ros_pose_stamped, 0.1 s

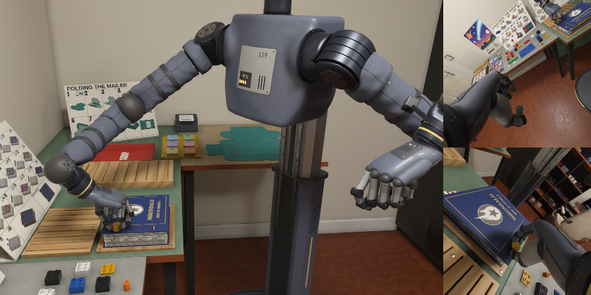R 463 -166 71, -6 2 -100, -94 34 6, 17, tips 14 33 123, 23 65 125, 6 64 125, -10 43 56, -22 42 51. L 229 435 303, 0 0 -100, -88 48 0, 22, tips 16 -21 107, 17 -73 108, 6 -44 74, -10 -40 66, -21 -39 60. Base. Camera 823 685 631, -61 -71 -35, -76 65 2
right_pose: {position: {x: 0.4630, y: -0.1664, z: 0.0710}, orientation: {x: 0.574, y: -0.819, z: -0.025, w: 0.021}}
right_gripper: {position: 0.0167}
right_thumb: {thumb_x: 0.0140, thumb_y: 0.0328, thumb_z: 0.1234}
right_index: {index_x: 0.0233, index_y: 0.0645, index_z: 0.1248}
right_middle: {middle_x: 0.0061, middle_y: 0.0645, middle_z: 0.1249}
right_ring: {ring_x: -0.0098, ring_y: 0.0427, ring_z: 0.0556}
right_little: {little_x: -0.0221, little_y: 0.0419, little_z: 0.0506}
left_pose: {position: {x: 0.2293, y: 0.4346, z: 0.3032}, orientation: {x: -0.512, y: 0.859, z: 0.000, w: 0.000}}
left_gripper: {position: 0.0221}
left_thumb: {thumb_x: 0.0164, thumb_y: -0.0211, thumb_z: 0.1068}
left_index: {index_x: 0.0165, index_y: -0.0727, index_z: 0.1077}
left_middle: {middle_x: 0.0060, middle_y: -0.0437, middle_z: 0.0741}
left_ring: {ring_x: -0.0100, ring_y: -0.0400, ring_z: 0.0660}
left_little: {little_x: -0.0210, little_y: -0.0388, little_z: 0.0600}
base: {forward: 0.0000, left: 0.0000, turn_left: 0.000}

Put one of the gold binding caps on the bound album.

right_pose: {position: {x: 0.4628, y: -0.1672, z: 0.0699}, orientation: {x: 0.545, y: -0.838, z: -0.028, w: 0.023}}
right_gripper: {position: 0.0020}
right_thumb: {thumb_x: 0.0170, thumb_y: 0.0508, thumb_z: 0.1174}
right_index: {index_x: 0.0214, index_y: 0.0543, index_z: 0.1219}
right_middle: {middle_x: 0.0059, middle_y: 0.0520, middle_z: 0.1195}
right_ring: {ring_x: -0.0100, ring_y: 0.0420, ring_z: 0.0560}
right_little: {little_x: -0.0218, little_y: 0.0419, little_z: 0.0506}
left_pose: {position: {x: 0.2296, y: 0.4345, z: 0.3032}, orientation: {x: -0.512, y: 0.859, z: 0.000, w: 0.000}}
left_gripper: {position: 0.0219}
left_thumb: {thumb_x: 0.0161, thumb_y: -0.0210, thumb_z: 0.1069}
left_index: {index_x: 0.0166, index_y: -0.0727, index_z: 0.1076}
left_middle: {middle_x: 0.0060, middle_y: -0.0436, middle_z: 0.0737}
left_ring: {ring_x: -0.0100, ring_y: -0.0398, ring_z: 0.0652}
left_little: {little_x: -0.0208, little_y: -0.0392, little_z: 0.0596}
